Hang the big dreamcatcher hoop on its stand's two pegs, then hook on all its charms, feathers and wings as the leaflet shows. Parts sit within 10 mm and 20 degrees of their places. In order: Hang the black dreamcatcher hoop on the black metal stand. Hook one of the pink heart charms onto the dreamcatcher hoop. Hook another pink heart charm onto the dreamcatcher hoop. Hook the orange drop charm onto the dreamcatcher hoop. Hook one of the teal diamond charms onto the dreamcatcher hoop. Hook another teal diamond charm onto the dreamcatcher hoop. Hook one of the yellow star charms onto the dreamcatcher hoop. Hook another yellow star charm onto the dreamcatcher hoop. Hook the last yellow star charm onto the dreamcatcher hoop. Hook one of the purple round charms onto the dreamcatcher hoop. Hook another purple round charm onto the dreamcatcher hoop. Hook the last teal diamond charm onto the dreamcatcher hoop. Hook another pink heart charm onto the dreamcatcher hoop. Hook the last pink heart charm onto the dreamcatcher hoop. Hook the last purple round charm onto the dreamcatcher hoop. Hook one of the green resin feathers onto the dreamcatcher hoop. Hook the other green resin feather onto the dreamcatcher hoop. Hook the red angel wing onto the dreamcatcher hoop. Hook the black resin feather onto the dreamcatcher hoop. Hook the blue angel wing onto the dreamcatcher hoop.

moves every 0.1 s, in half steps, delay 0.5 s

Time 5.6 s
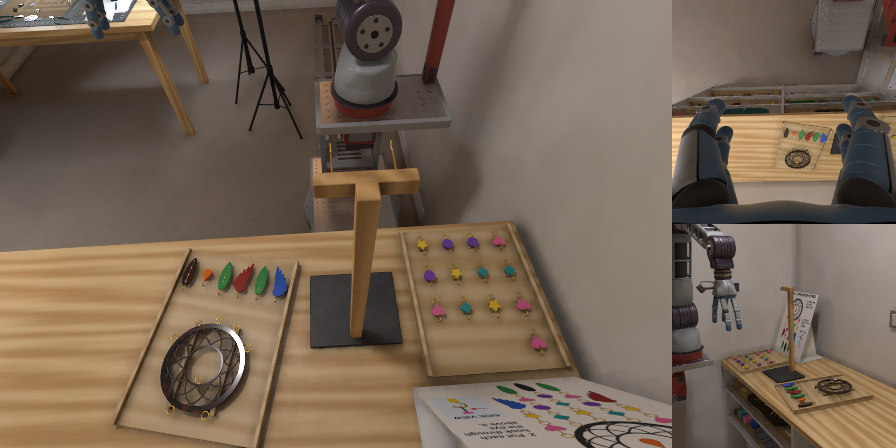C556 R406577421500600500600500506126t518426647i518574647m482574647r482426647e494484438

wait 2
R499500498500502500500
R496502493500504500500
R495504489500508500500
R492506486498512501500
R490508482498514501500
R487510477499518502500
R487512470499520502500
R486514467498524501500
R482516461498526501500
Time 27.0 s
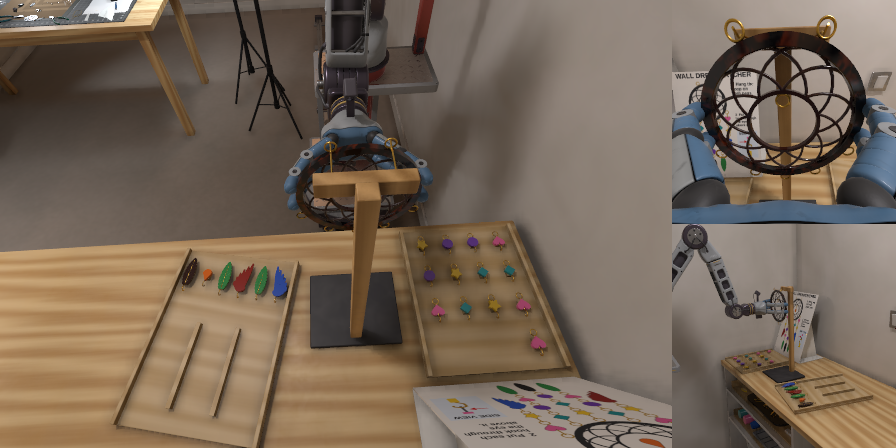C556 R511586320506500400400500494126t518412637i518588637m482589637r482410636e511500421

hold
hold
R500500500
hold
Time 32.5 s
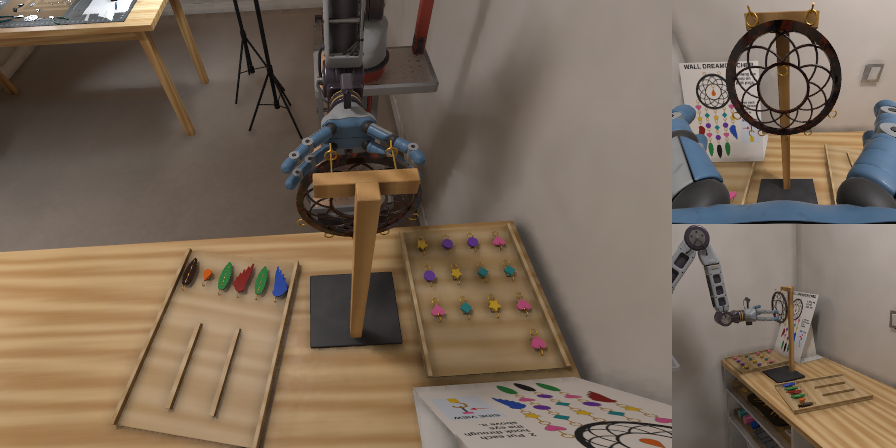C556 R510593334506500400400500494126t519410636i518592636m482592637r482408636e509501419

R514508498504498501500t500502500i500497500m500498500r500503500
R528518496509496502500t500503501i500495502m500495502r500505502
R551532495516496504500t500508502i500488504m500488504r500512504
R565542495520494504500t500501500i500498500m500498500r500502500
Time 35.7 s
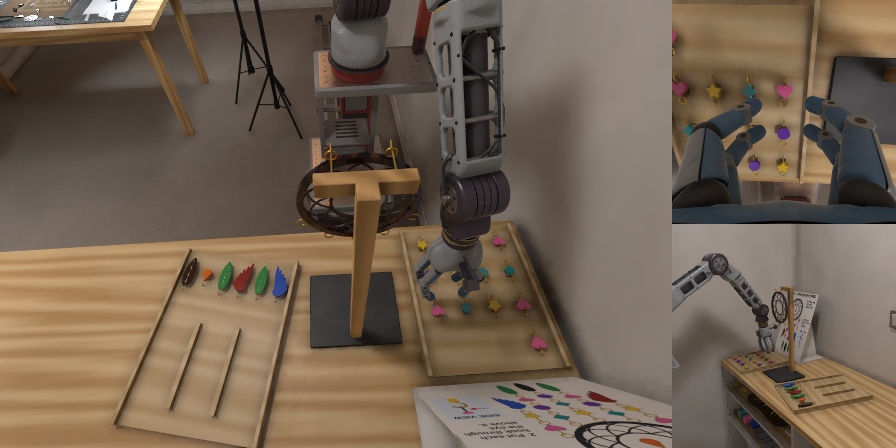C556 R557661317503599489400501491047t519468647i518531647m482531647r482469647e539534391

R500500500
hold
hold
hold
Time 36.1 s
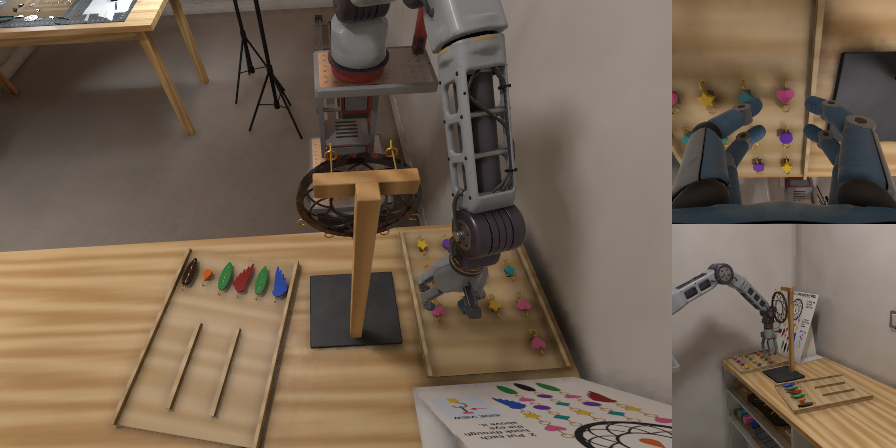C556 R558665315500600500400500494046t519469647i518531647m482531647r482469647e541543387

R501508502t500501500i500499500m500499500r500501500
R499518502t500502500i500498500m500498500r500502500
R497532505i500497500m500497500r500503500
R495538506t500506498i500491498m500491498r500509498
R495534506t500502500i500498500m500498500r500502500
R497526503t500504499i500495499m500496499r500505499
Rt500499501i500502501m500502501r500498501
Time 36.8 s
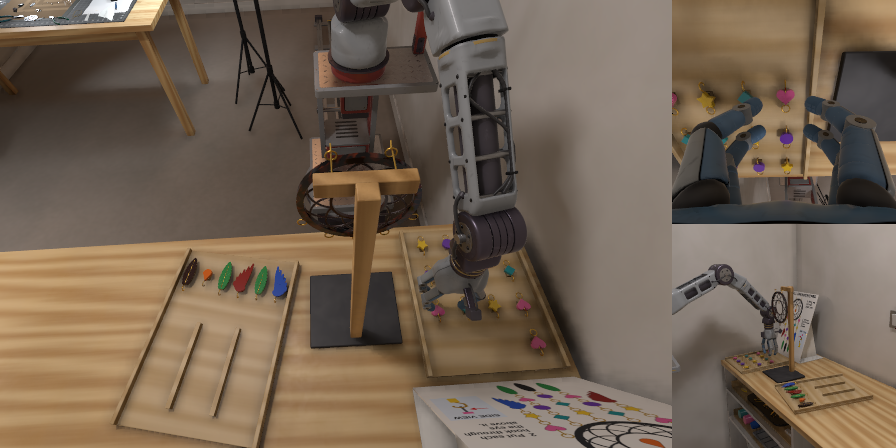C556 R558666315500600500400500494046t519469647i518531647m482531647r482469647e541544387

R500504500
hold
hold
R500506500i500501500
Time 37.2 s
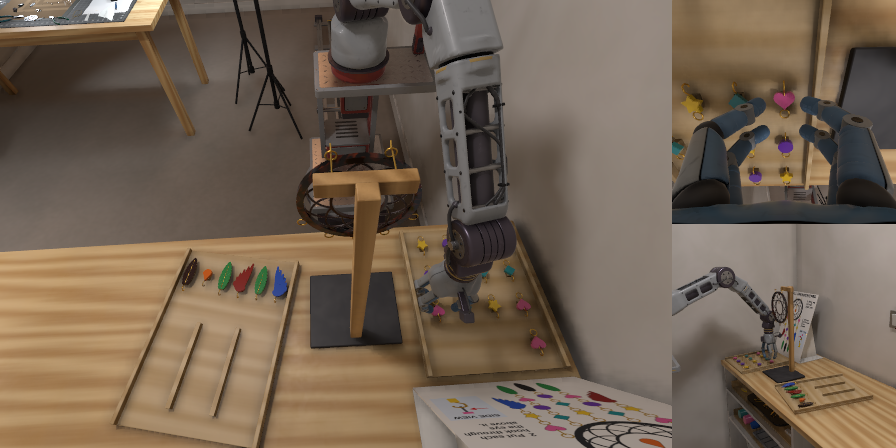C556 R557673316500600500400500494036t519473646i518526646m482526646r482474646e541548385

R500512500
R500520500
R498524501
R498522501
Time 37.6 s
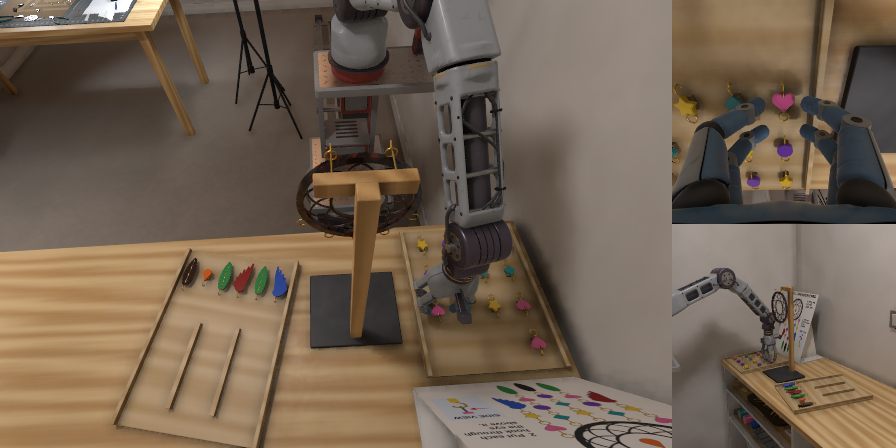C556 R557674316500600500400500494038t519473647i518527647m482527646r482473647e541548385

R498516501
hold
hold
hold
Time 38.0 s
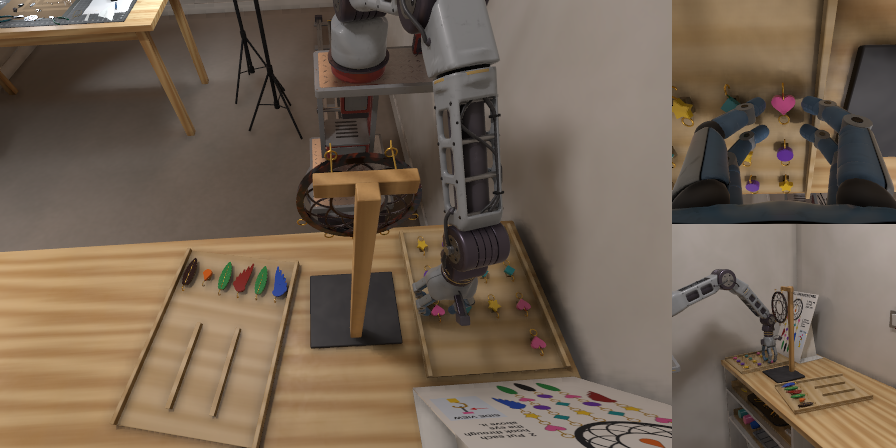C556 R557677316500600500400500494039t519473647i518527647m482527647r482473647e541551384

Rt500504500i500497500m500497500r500504500
Rt500505500i500496500m500495500r500505500
Rt500505500i500495500r500505500
Rt500501500i500499500m500499500r500501500
Rt500505499i500494499m500494499r500507498
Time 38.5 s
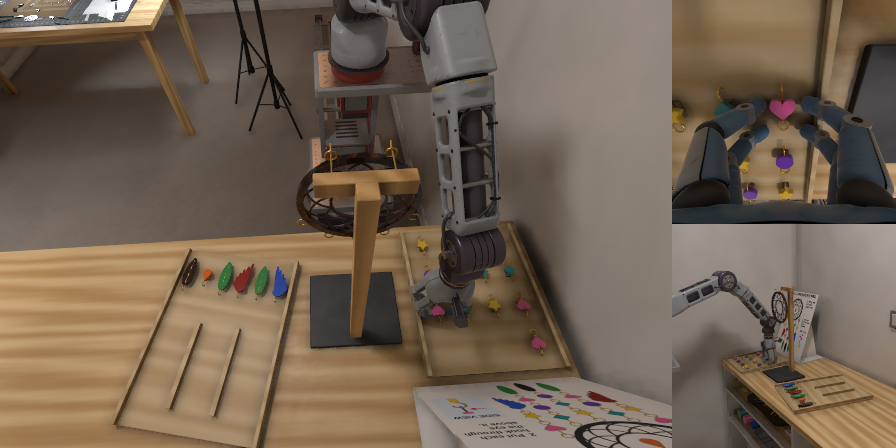C556 R557679316499600500400499494038t519473647i518527646m482527646r482473647e541552384

Rt500502500i500499500m500499500r500502500
Rt500503499i500497499m500497499r500504499
Rt500506498i500491498m500493498r500507498
Rt500509497i500486496m500488496r500512496
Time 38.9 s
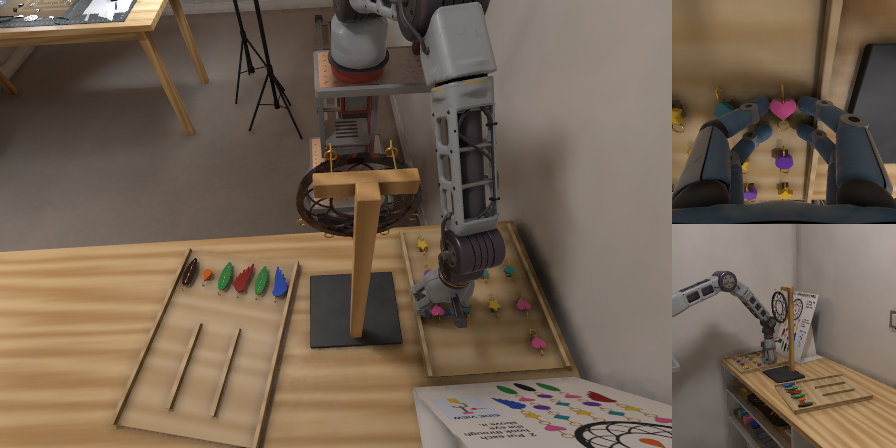C556 R557679316500600500400500494029t519478647i518523646m482522646r482478647e541552383

Rt500507497i500488496m500491497r500509497
Rt500507498i500491497m500496499r500504499
R500492500t500504499i500494499m500504502r500496502
R500478500t500503499i500496499m500506502r500494502
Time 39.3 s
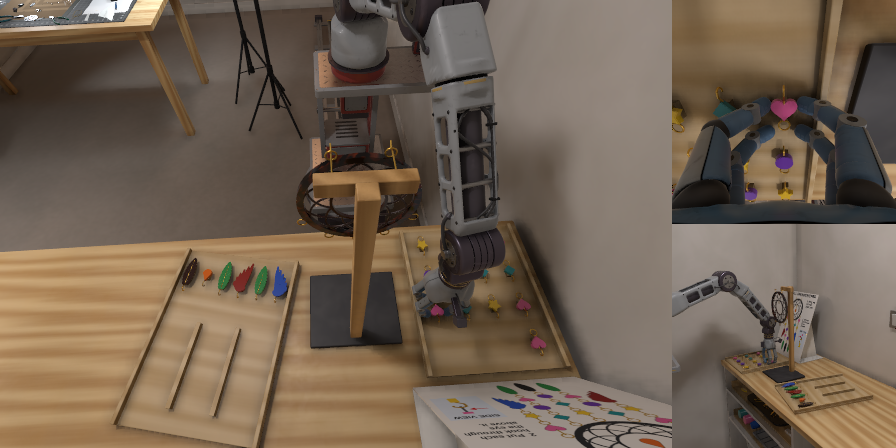C556 R557679316500600500400500494026t519480646i518521646m482519645r482482646e541552383

R501454502t500502500i500497499m500506502
R501430502495500497500i500498499m500505501r500496501
R500420506486498496500t500502500r500497501
R496424520478494496500t500502500i500498500m500503501
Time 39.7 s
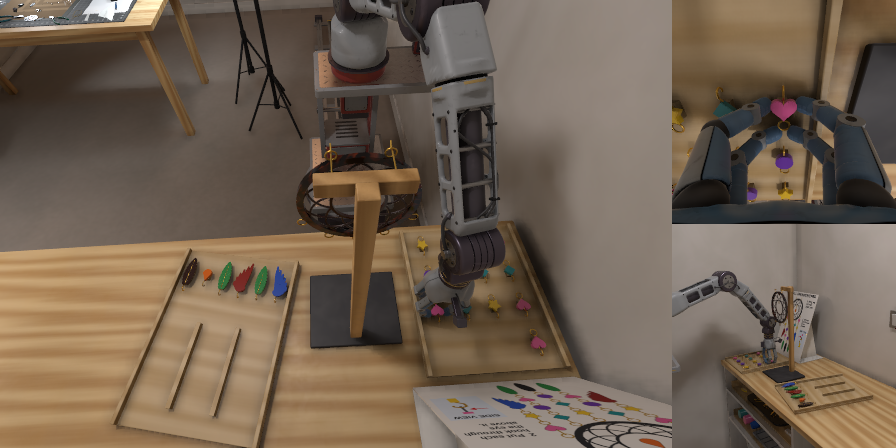C556 R557679316500600500400500494024t519480646i518520646m482511643r482489644e541552384

R491438534474492495500t500501500i500498500r500498501
R489452541474490495500
R488464545474492495500
R490470549472492496500i500498499r500499500
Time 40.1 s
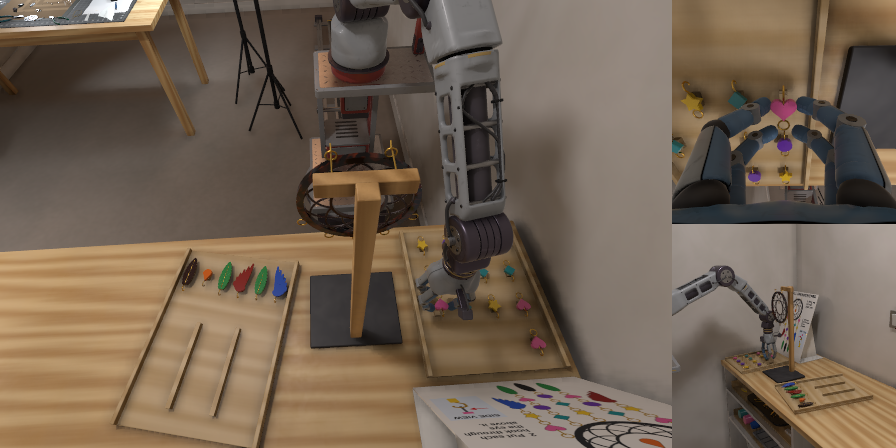C556 R557666317501600495400501494026t519479647i518521646m482518645r482484645e540541388

R488472550472492496500m500501500
R486474550474492495500
R485474548474494495500i500499500r500499500
R485472548472494498500
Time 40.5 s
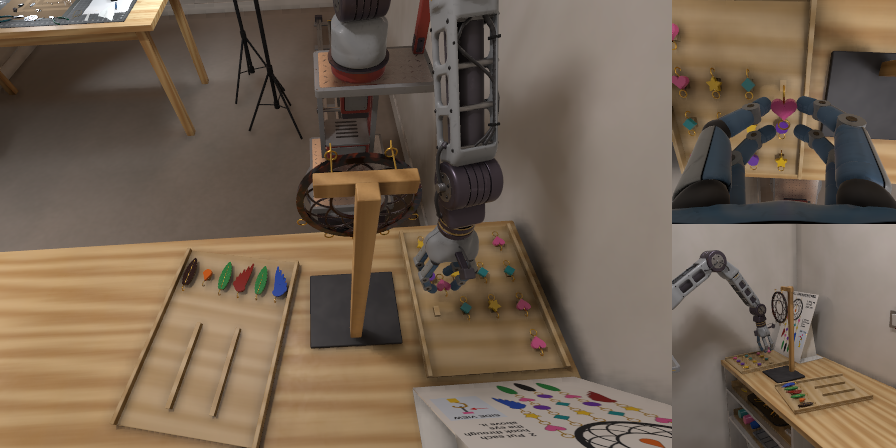C556 R555656324505597477401502487026t519479647i518522647m482519646r482482646e537523399

R486470544470494496500
R487468539470496496500
R492468528469498495500
R495466512467498495500
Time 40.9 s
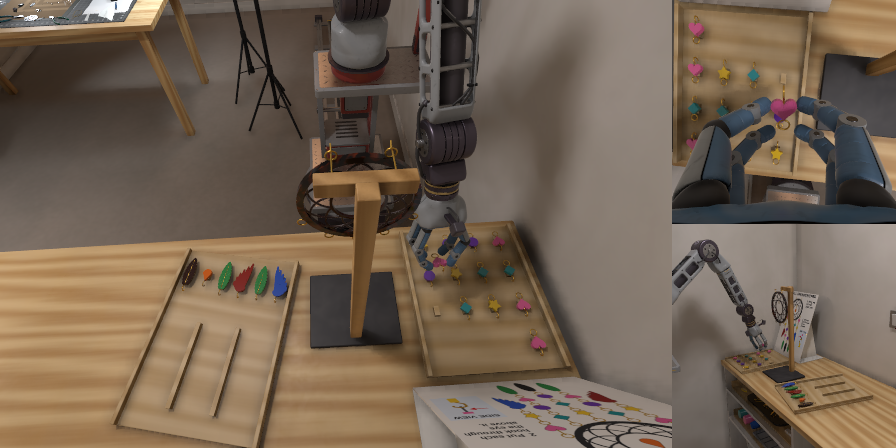C556 R553650334510590458402502482026t519479647i518522646m482520646r482481646e535512408

R498464499467500493500
R498462488467504489500
R495460485469506486500
R492460486469508486500
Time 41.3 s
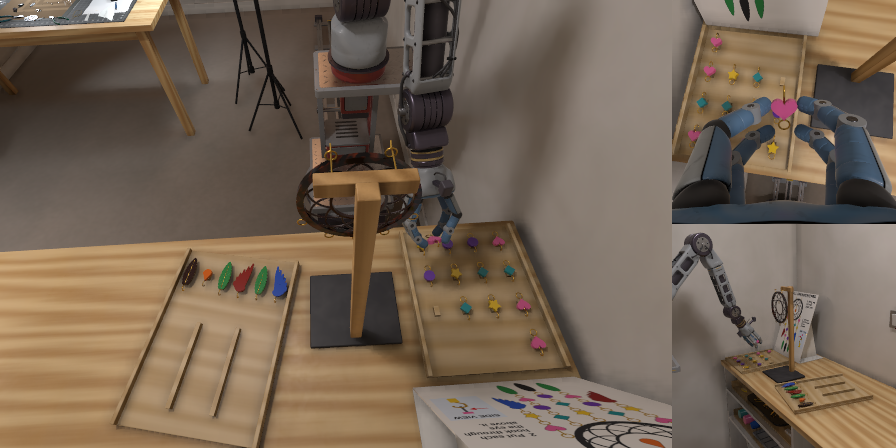C556 R550643341514579440402500478027t519479647i518522647m482520646r482481646e533506414

R488458489468510484500
R485458492470512484500
R481460493471512481500
R481460493473512481500
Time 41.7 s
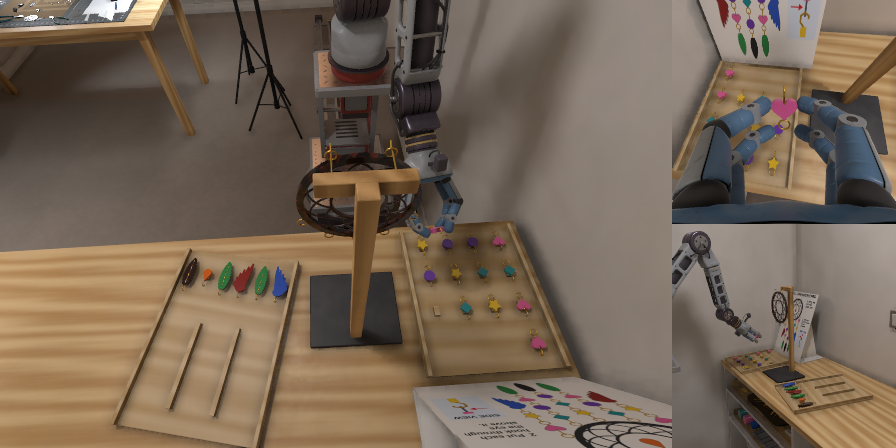C556 R550634339517562423402502480027t519479647i518522647m482520646r482481646e533505415

R477462492473512481500
R475462495473512479500
R472464496475512478500
R470464496475512478500
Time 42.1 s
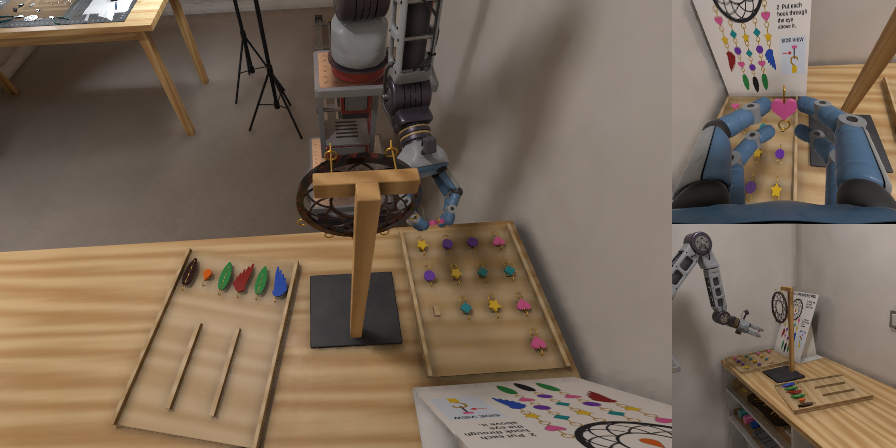C556 R547625337517542411401510487027t519479647i518522647m482520646r482481646e532506414

R468468491475512478500
R468472478475512480500
R474474468478510483500
R483480465484508488500
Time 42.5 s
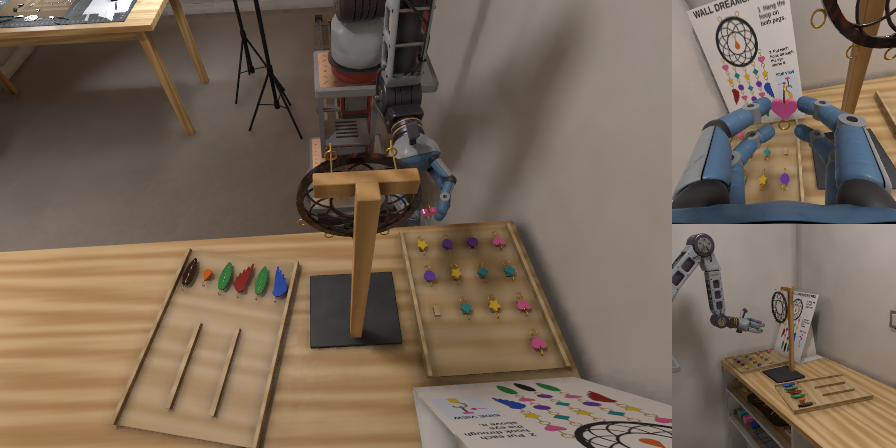C556 R542616335513523404403523492027t519479647i518522647m482520646r482481646e530509411

R490488474490504495500
R496496487
R499500496498500501500
hold
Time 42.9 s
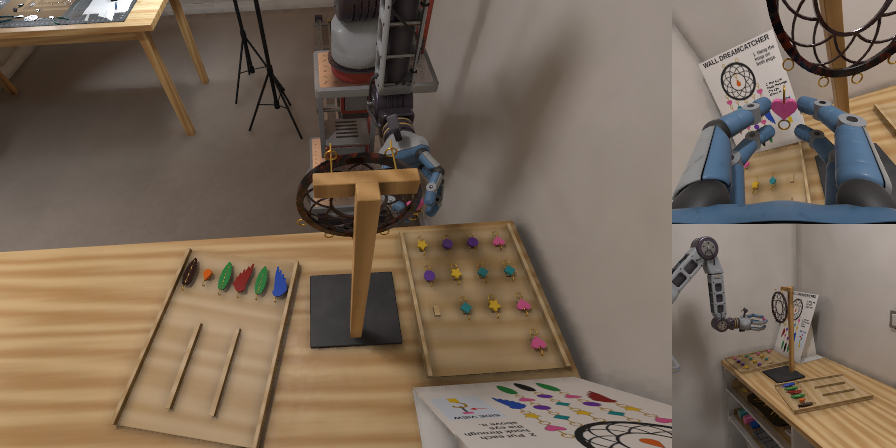C556 R535609331508505400407535495027t519479647i518522647m482520646r482481646e528513406

R500500500
R500498500t500504499i500493498m500496499r500505499
R501498496t500507497i500488496m500491497r500510497
R502500491t500510496i500485495m500488496r500512495
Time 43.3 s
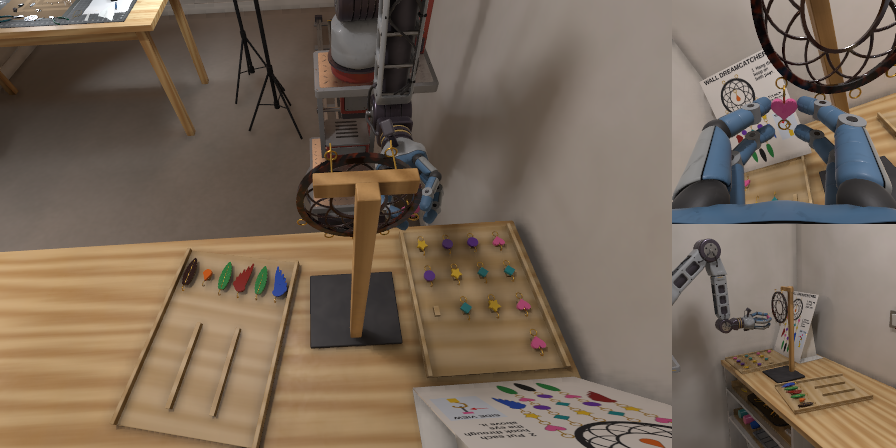C556 R534608328506500400407537495027t519479647i518522647m482520646r482481646e528514405

R503500489i500487496r500509497
R503500489t500509497i500487496
R503498489m500498500r500501500
R503500489t500508498i500488497m500500501r500500501
R503500491t500507498i500490497m500502501r500498501
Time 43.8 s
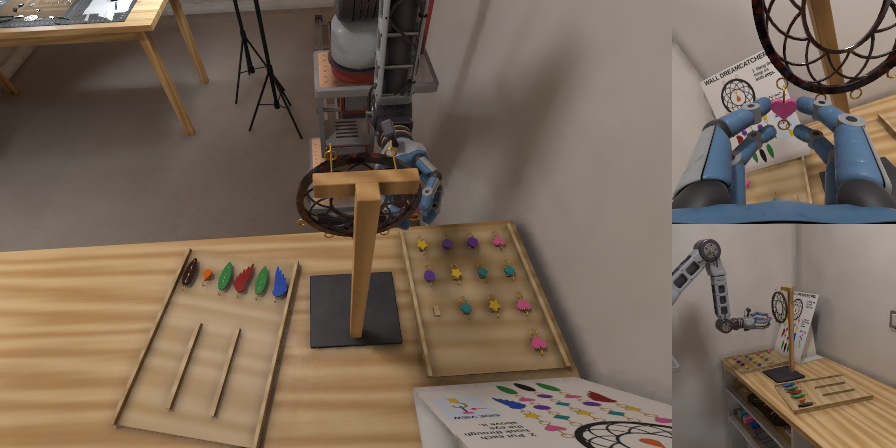C556 R534608327506500400407537494024t519480646i518520646m482515644r482487645e528514405

Rt500506498i500491497m500503501r500497501
Rt500504499i500493498m500505502r500496501
Rt500503499i500494499m500505502r500496501
Ri500495499m500505501r500496501
